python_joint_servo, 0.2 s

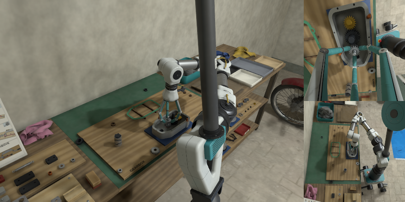R joints 120 68 -86 134 -74 99 116, 362 -220 88, 2 -1 -100, -65 76 -2, 30, tips 0 -21 199, 19 11 198, -18 11 199. Torso joints 181. Base. Camera -138 632 872, 48 -67 -56, -80 -60 3
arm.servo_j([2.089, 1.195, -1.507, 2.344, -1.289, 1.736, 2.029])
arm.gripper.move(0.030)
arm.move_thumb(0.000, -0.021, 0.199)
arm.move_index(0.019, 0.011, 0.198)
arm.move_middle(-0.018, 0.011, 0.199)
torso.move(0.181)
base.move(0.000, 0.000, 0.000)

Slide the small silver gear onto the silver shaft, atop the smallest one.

arm.servo_j([2.084, 1.196, -1.509, 2.347, -1.294, 1.731, 2.031])
arm.gripper.move(0.015)
arm.move_thumb(0.000, 0.000, 0.192)
arm.move_index(-0.005, -0.003, 0.189)
arm.move_middle(0.007, -0.004, 0.189)
